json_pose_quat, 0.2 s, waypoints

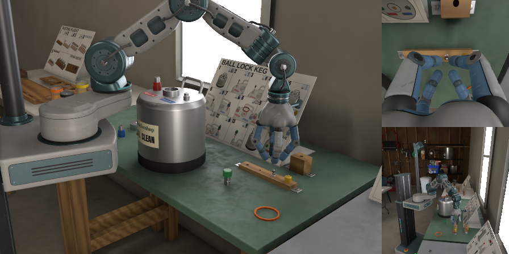R 597 -129 80, 0 0 -100, -48 -88 0, 26, tips 0 -22 158, 23 0 157, 0 23 158, -22 0 157. Base. Camera -64 -1020 554, 39 86 -34, 91 -41 1
{"arm": {"position": [0.597, -0.129, 0.080], "rotation": [0.001, 0.969, -0.249, 0.000], "gripper": 0.026, "thumb": [0.000, -0.022, 0.158], "index": [0.023, 0.000, 0.157], "middle": [0.000, 0.023, 0.158], "ring": [-0.022, 0.000, 0.157]}, "base": [0.000, 0.000, 0.000]}

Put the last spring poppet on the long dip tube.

{"arm": {"rotation": [0.001, 0.968, -0.249, 0.001], "thumb": [0.000, -0.023, 0.158]}}
